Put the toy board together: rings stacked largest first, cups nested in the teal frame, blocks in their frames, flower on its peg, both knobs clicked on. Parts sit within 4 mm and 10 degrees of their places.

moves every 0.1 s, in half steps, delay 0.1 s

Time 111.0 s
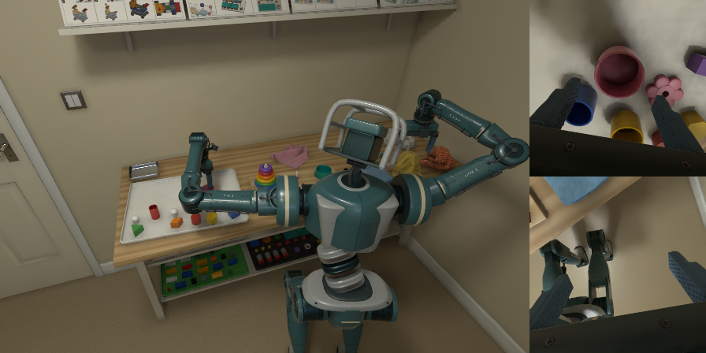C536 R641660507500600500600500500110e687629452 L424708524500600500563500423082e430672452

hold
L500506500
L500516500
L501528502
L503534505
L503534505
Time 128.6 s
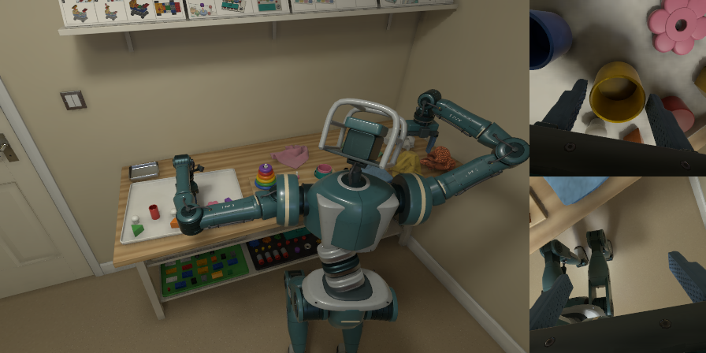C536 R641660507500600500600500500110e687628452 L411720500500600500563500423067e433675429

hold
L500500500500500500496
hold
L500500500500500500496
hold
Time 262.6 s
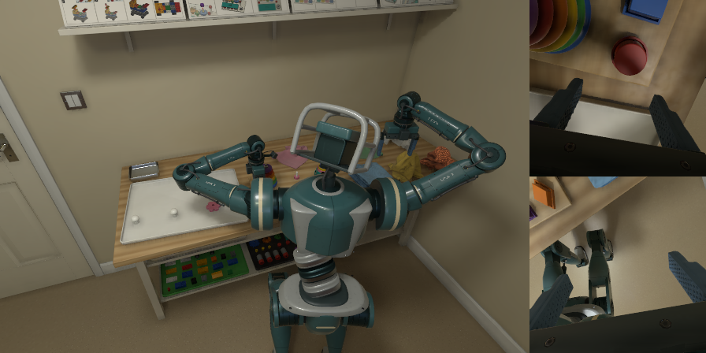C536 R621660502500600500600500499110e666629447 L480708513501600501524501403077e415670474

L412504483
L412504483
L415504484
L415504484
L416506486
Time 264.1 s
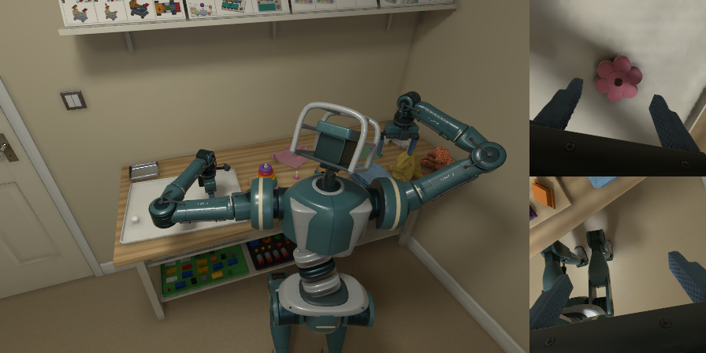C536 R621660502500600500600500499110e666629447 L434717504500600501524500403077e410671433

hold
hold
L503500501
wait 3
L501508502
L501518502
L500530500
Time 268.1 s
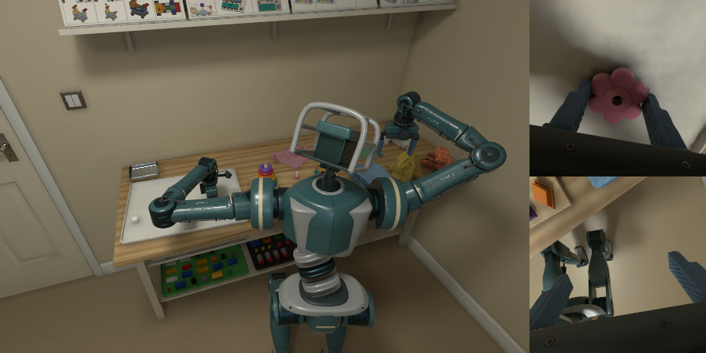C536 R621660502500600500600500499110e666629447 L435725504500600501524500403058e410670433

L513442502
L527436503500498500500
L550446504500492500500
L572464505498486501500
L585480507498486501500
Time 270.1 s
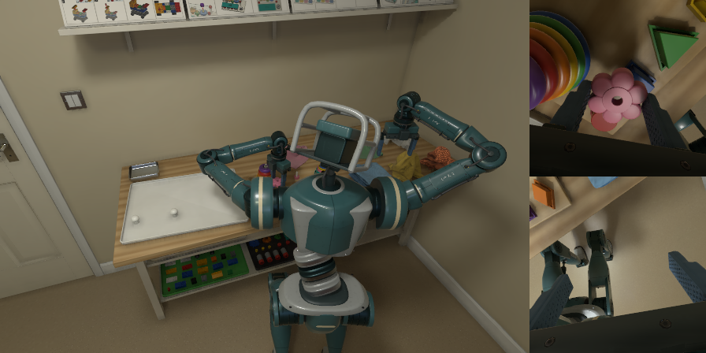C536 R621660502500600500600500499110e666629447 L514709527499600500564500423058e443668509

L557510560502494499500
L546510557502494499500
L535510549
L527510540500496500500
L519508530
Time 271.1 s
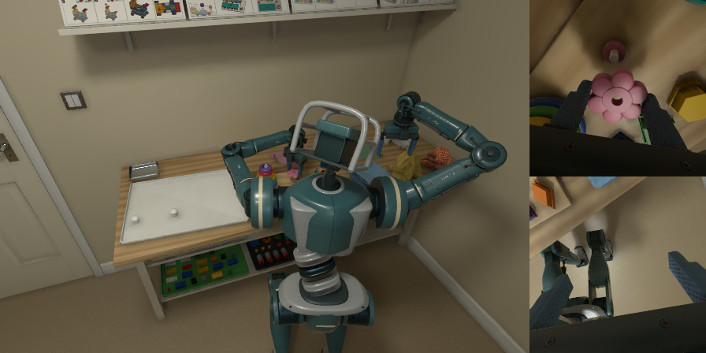C536 R621660502500600500600500499110e666629447 L529713547500600500568501427058e460669518

hold
hold
L504498507
L507498512
L511500519
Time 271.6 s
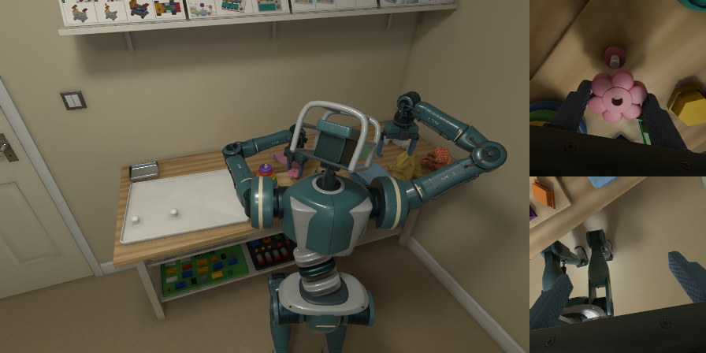C536 R621660502500600500600500499110e666629447 L530713548500600501568501427058e461669519

L511500524
L512500525
L510500522
L509504516
L503506510
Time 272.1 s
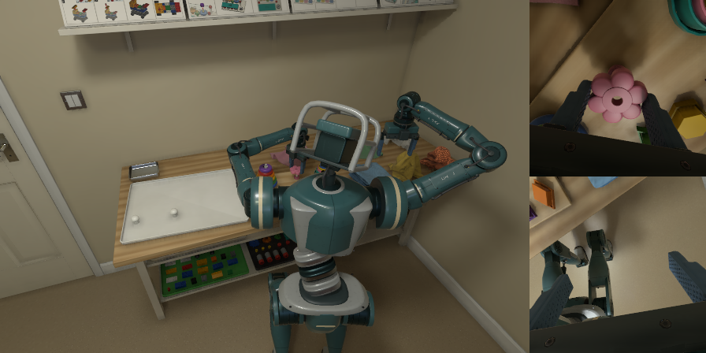C536 R621660502500600500600500499110e666629447 L532713554500600501568501427058e466669520

L502506503
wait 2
L500500500
hold
L500504500
L502506499
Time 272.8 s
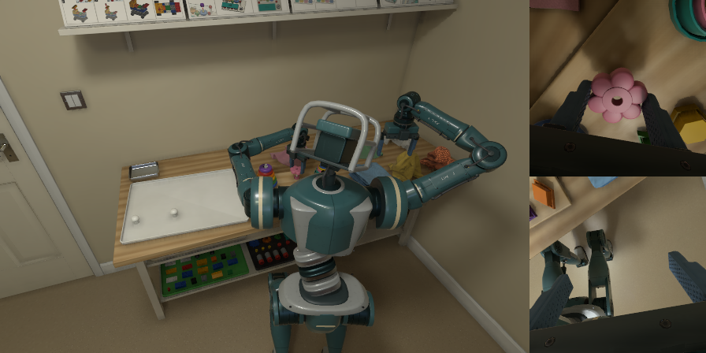C536 R621660502500600500600500499110e666629447 L533714554500600501568501427058e466669520

L502508499
L501508497
L501508497
L502508499
hold
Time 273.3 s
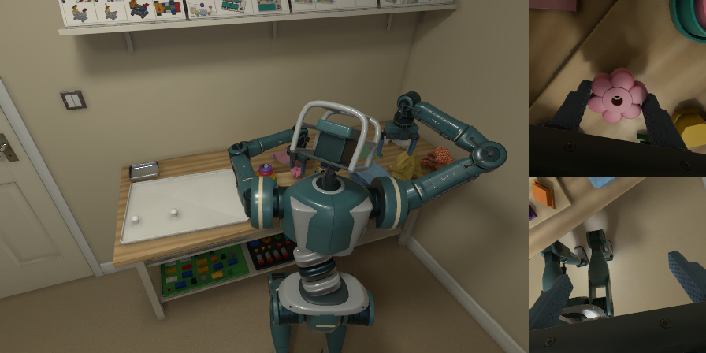C536 R621660502500600500600500499110e666629447 L533716554500600501568501427058e467670520

hold
hold
L499506498
L497510499
L496512498
L498512497
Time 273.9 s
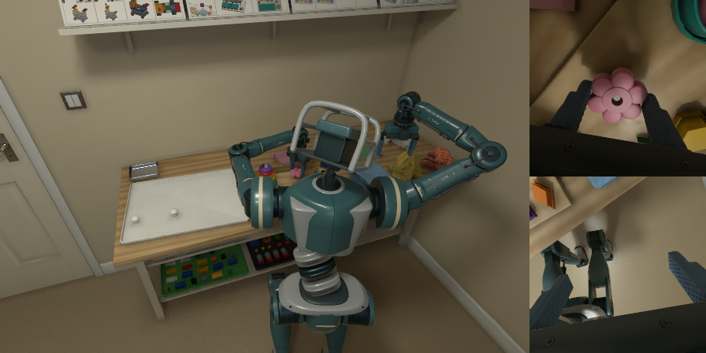C536 R621660502500600500600500499110e666629447 L533718554500600501568501427058e466671520

L498514497
L499514498
L501514497
L502512499
L500508500
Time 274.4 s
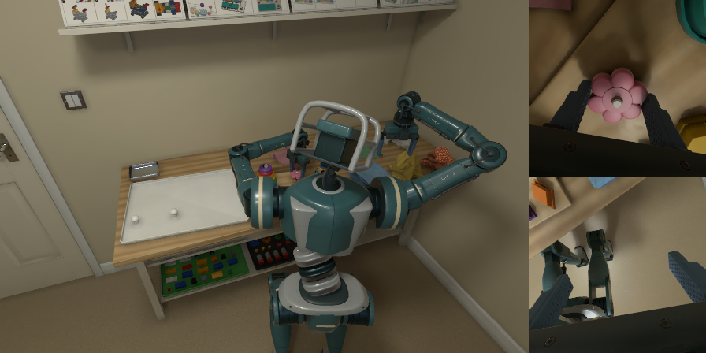C536 R621660502500600500600500499110e666629447 L533721554500600501568501427058e466673520

hold
hold
hold
L499500498500498500514
L499500498500498500512
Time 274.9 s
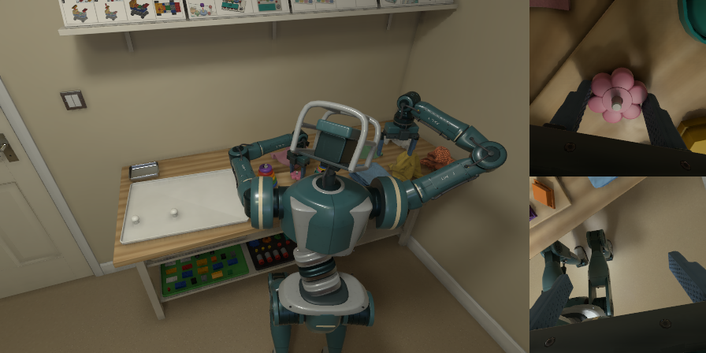C536 R621660502500600500600500499110e666629447 L533722554500600501569501427065e466673520

L500500500
hold
L500496500
L500488500
L500476500
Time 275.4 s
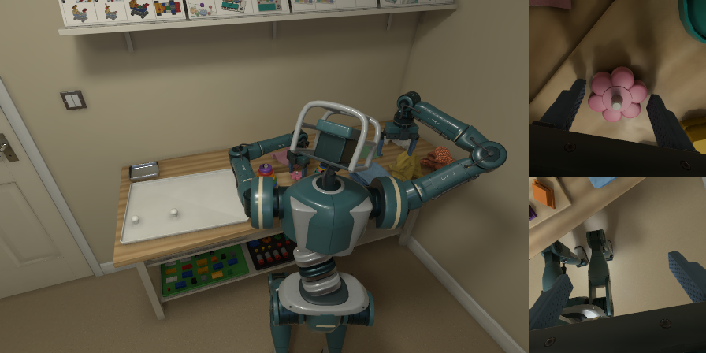C536 R621660502500600500600500499110e666629447 L533720554500600501569501428070e466672520

L499466498
L500458500
L501456502
L501466502
L501482502
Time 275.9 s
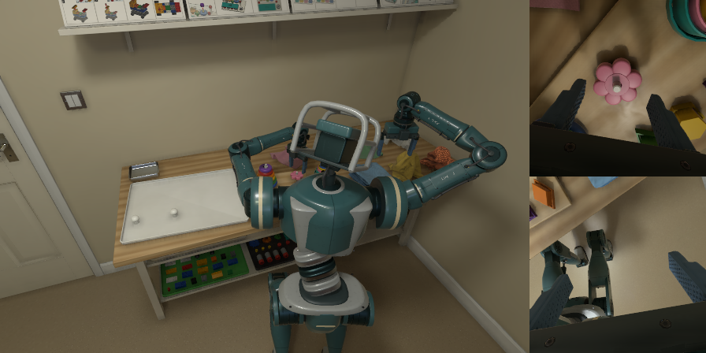C536 R621660502500600500600500499110e666629447 L533711554500600501569501428070e467667520

hold
hold
L493500492500500500496
L486498480
L481498470500500500496
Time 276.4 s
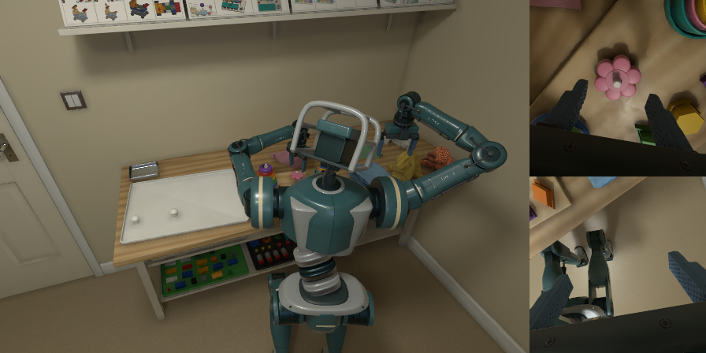C536 R621660502500600500600500499110e666629447 L532710552500600501569501428066e465667520

L475496459
L470494448498500501496
L465492437
L456490431500500500496
L446486425e433492467
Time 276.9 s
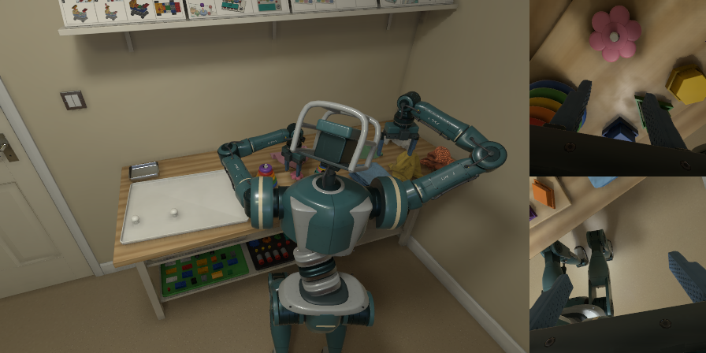C536 R621660502500600500600500499110e666629447 L523708538500600501569501428054e453667515

L440488431
L434490436
L427494445
L422498452
L420500456497500499503
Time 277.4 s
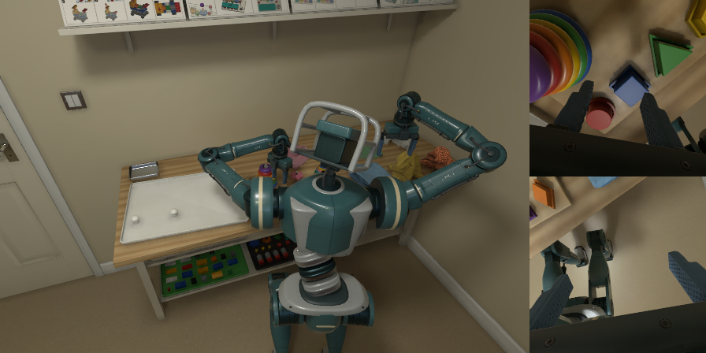C536 R621660502500600500600500499110e666629447 L505706521500600501569501428054e434667502

L420498460
L418498464
L414498466498500501496
L412498467
L411498468499500503496
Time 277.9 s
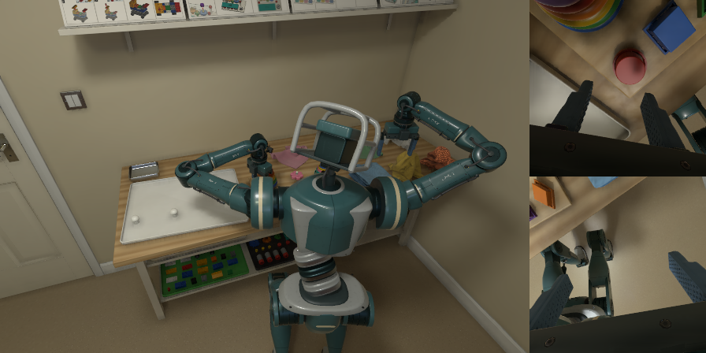C536 R621660502500600500600500499110e666629447 L483706511501600500569500428053e417669479

L413498471
L412500474500500500500
L410504480
L411506484
L412504483
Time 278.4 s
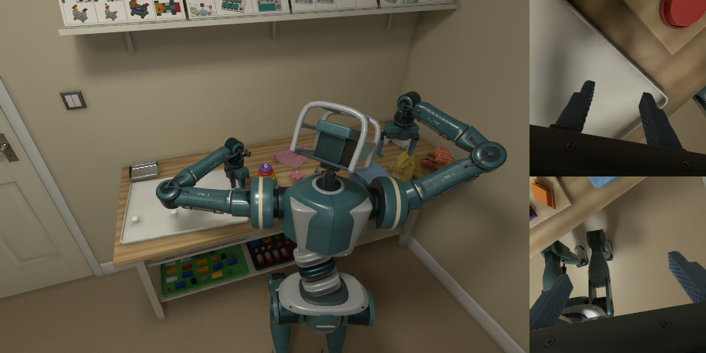C536 R621660502500600500600500499110e666629447 L459706504501600501569500427052e410670451

L414500478e498506416
L414500478
L413502480
L411502481e507504439
L410502480
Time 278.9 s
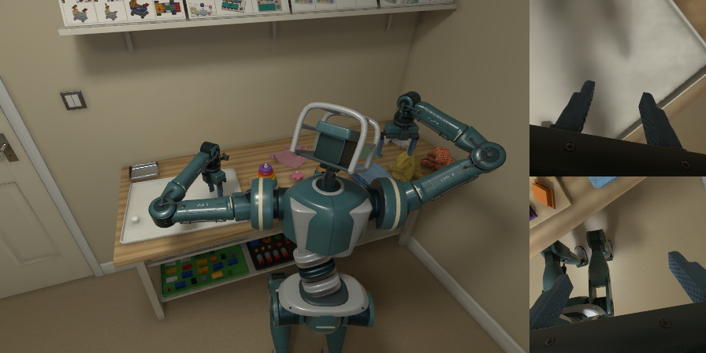C536 R621660502500600500600500499110e666629447 L436707499500600500569500428052e411671430

L410502480
L408502479
L408500479
L410502480
L414506482
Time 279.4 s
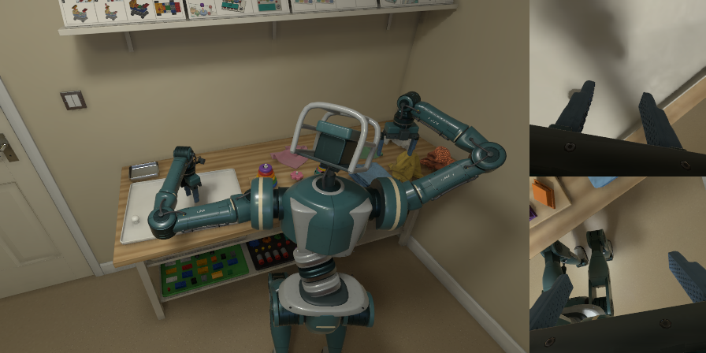C536 R621660502500600500600500499110e666629447 L412707493501600500569500428052e414671420

L421512487
L433522492
L449530495
L466528496
L478522498
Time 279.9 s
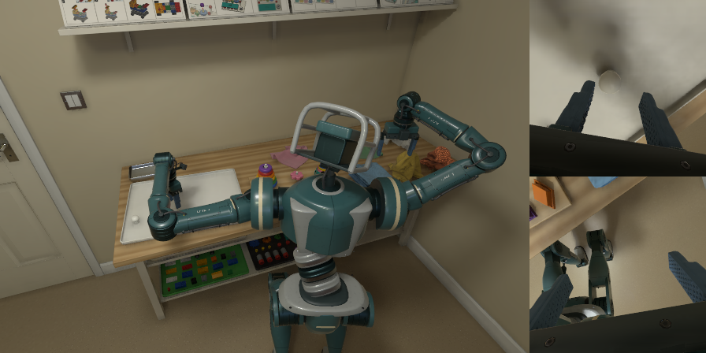C536 R621660502500600500600500499110e666629447 L396713490500600500569500428052e414670418

L488512500
hold
hold
hold
L500508500
L500516500
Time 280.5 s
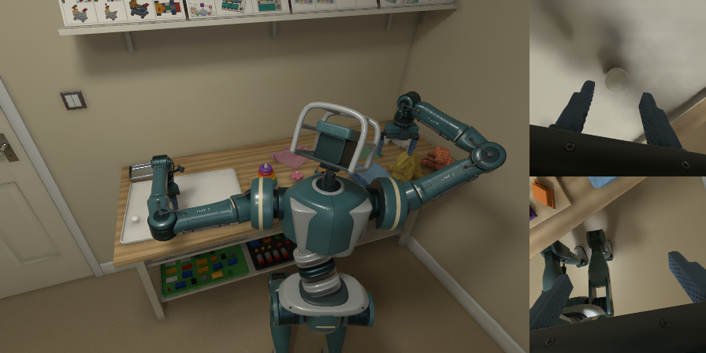C536 R621660502500600500600500499110e666629447 L394715490500600501569500428052e414670418

L500524500
L501530502
L501532502
L499532503
L499526503
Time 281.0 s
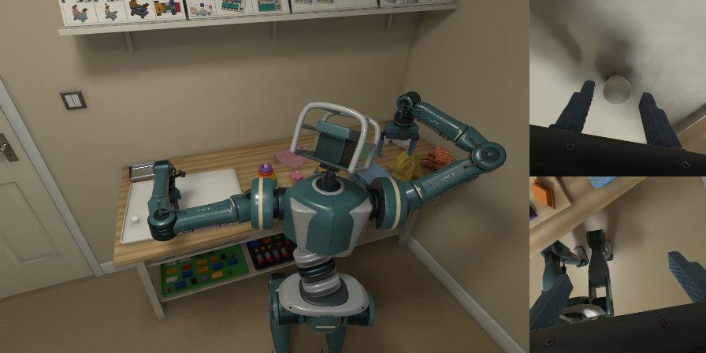C536 R621660502500600500600500499110e666629447 L394723491500600500569500428052e414669418

L500520500
L500514500
L498512501
L499508503
hold
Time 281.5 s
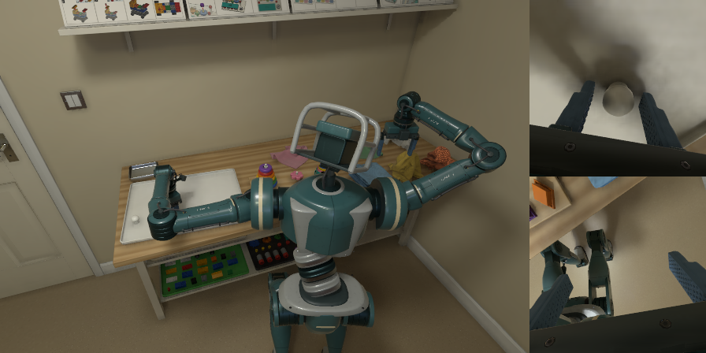C536 R621660502500600500600500499110e666629447 L394726491500600500569500428052e414669419

L500500500
L500500500500500500460
L500500500500500500460
L500500500500500500460
L500500500500500500460
hold
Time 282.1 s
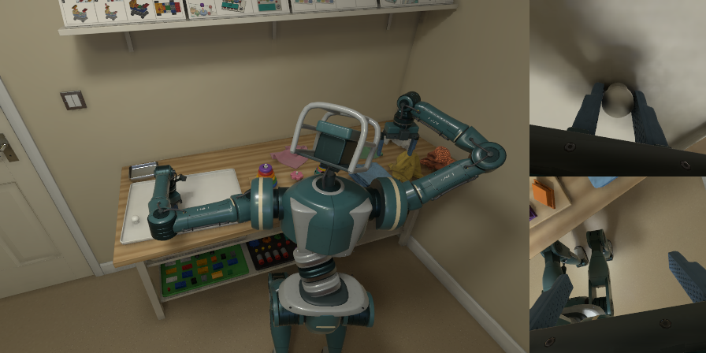C536 R621660502500600500600500499110e666629447 L394727491500600500569500428031e414669419

hold
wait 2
L499490498
L499480498
L502464499
L504452500e498508501
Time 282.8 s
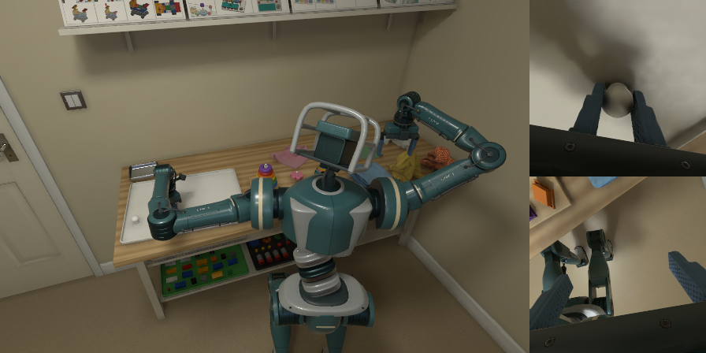C536 R621660502500600500600500499110e666629447 L394724491500600501569500428030e414669418

L507442501
L515438503
L540448510
L564460516
L581478516
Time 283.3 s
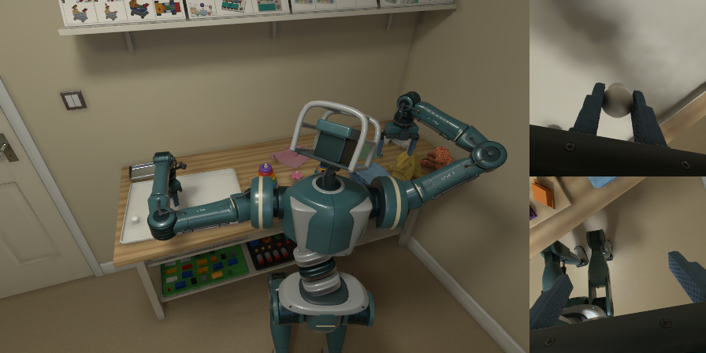C536 R621660502500600500600500499110e666629447 L400709492500600501569501428030e414669420

L591490515
L593496514e495506519
L589498516
L590498520
L591498522
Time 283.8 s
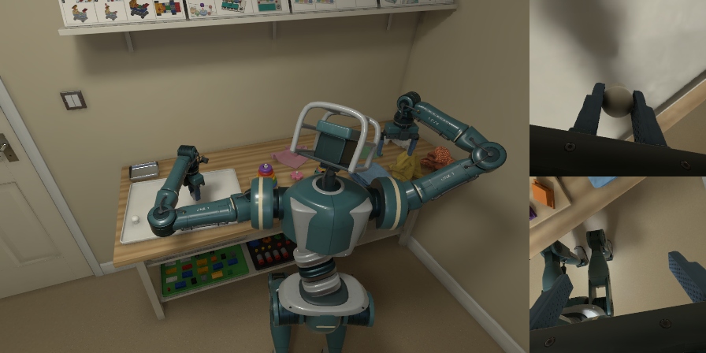C536 R621660502500600500600500499110e666629447 L424707497499600500569501428030e412670426

L594498520
L594498516
L593500514
L591502515
L589500519
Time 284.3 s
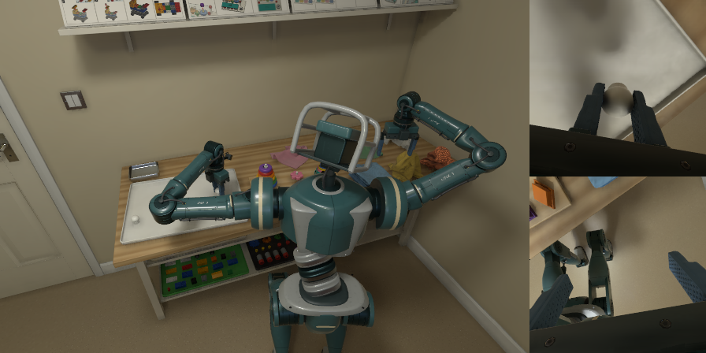C536 R621660502500600500600500499110e666629447 L449706502499600500569501428030e409670443

L589498523
L590496525
Re500500500 L590496525e522500607
L590498525
L585500525
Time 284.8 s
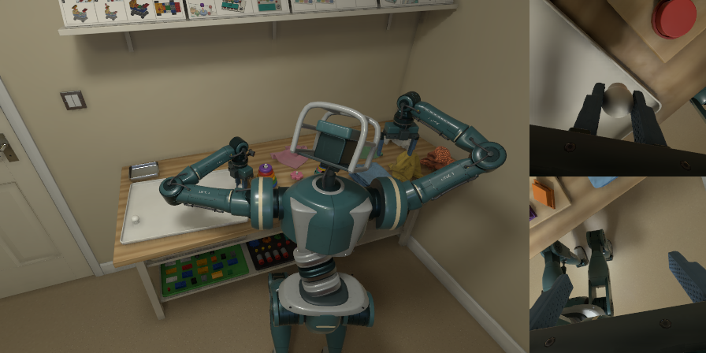C536 R621660502500600500600500499110e666629447 L473706508500600500569501428030e414671471

L584502526
L582500527
L583502529
L583504533e561494580
L583504540
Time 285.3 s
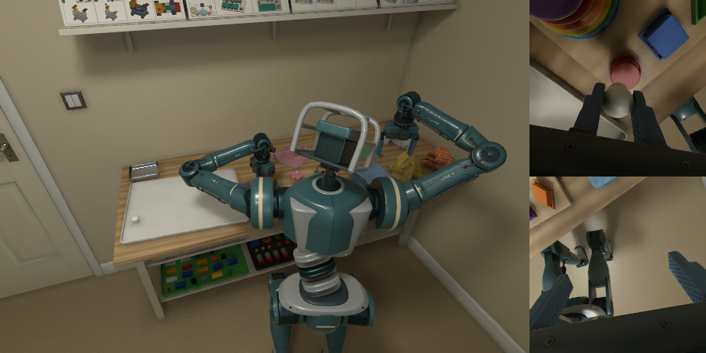C536 R621660502500600500600500499110e666629447 L495706516500600500569500428030e428670496

L580502544e567482565
L579504550e567474557
L573504555
L565504562
L558502566
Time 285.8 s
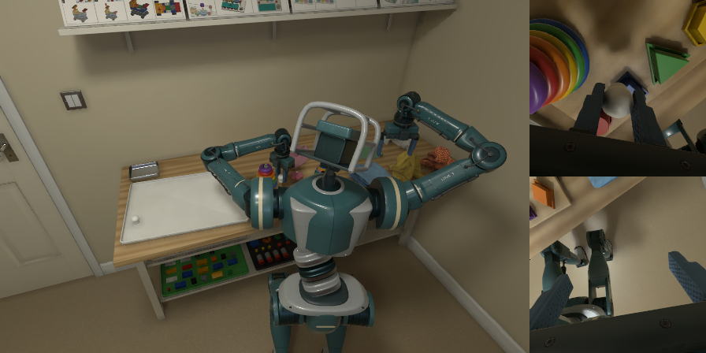C536 R621660502500600500600500499110e666629447 L516707529500600500569500428030e446667511

L553500569
L551500570
L543502563
L533504555
L525506544
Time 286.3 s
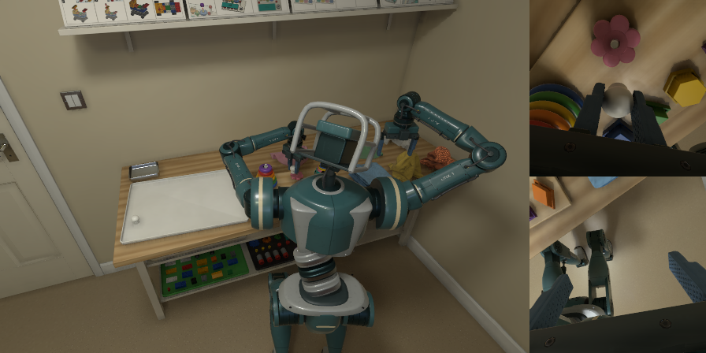C536 R621660502500600500600500499110e666629447 L529708546500600500569500428030e462666519

L519508533
L512512521
L505516513
L501520506
L502520503
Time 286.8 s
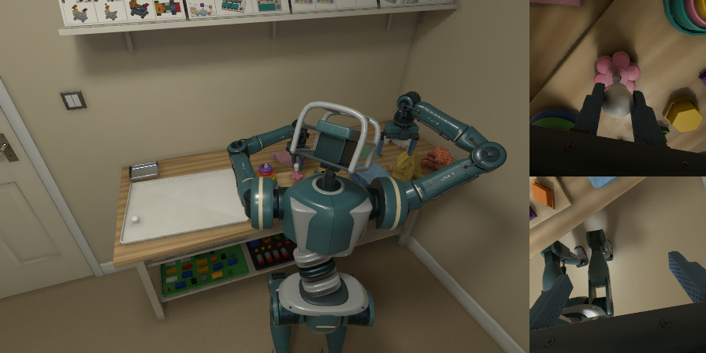C536 R621660502500600500600500499110e666629447 L532711553500600500569500428030e466668520

hold
L500504500
hold
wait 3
L501502502
L502504503
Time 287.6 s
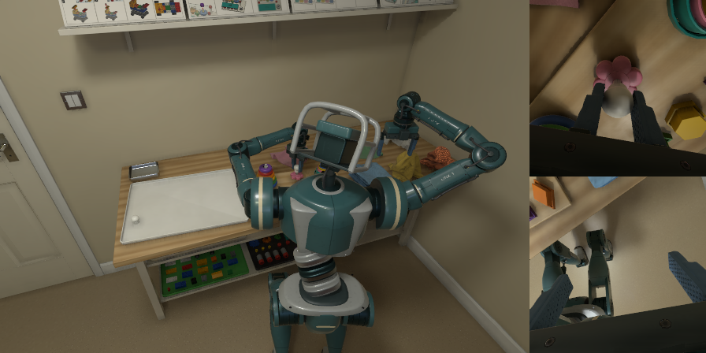C536 R621660502500600500600500499110e666629447 L532713554500600500569500428030e466668520

L502506503
L500506500
hold
L500500500
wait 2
L500502500
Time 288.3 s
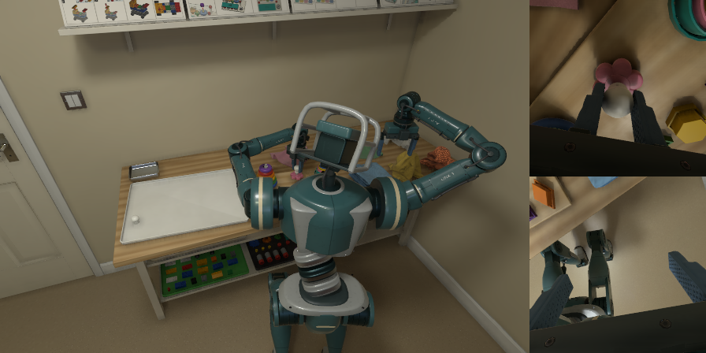C536 R621660502500600500600500499110e666629447 L533714554500600500569500428030e466669520

L501504502
L501506502
L501508502
L500508500
L500504500
L500502500
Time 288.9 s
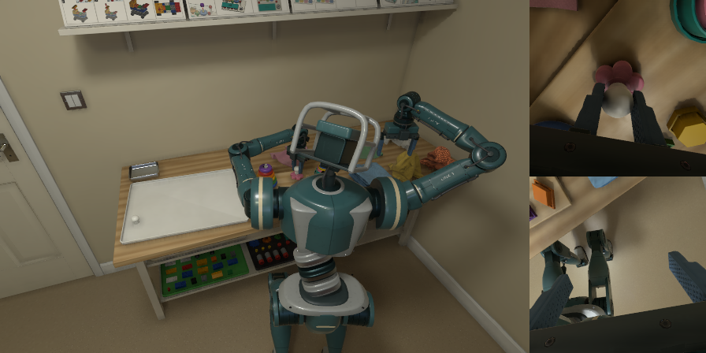C536 R621660502500600500600500499110e666629447 L533716554500600500569500428030e467670520

hold
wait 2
L501502502
L499504503
L501506502
L501508502
